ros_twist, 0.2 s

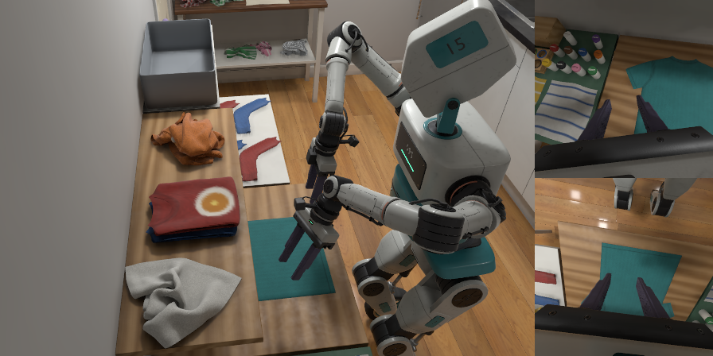R 399 -68 969, 16 0 -99, -1 100 0, 57. L 512 206 965, 47 18 -87, 35 -94 -1, 58. Base. Camera 679 1021 2006, -10 -75 -66, -99 13 0

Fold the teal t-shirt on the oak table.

right_twist: {linear: {x: -0.029, y: 0.132, z: -0.119}, angular: {x: 0.00, y: -0.07, z: 0.00}}
right_gripper: {position: 0.051}
left_twist: {linear: {x: 0.079, y: 0.025, z: -0.131}, angular: {x: 0.08, y: -0.27, z: 0.16}}
left_gripper: {position: 0.051}
cmd_vel: {linear: {x: 0.000, y: 0.000}, angular: {z: 0.00}}
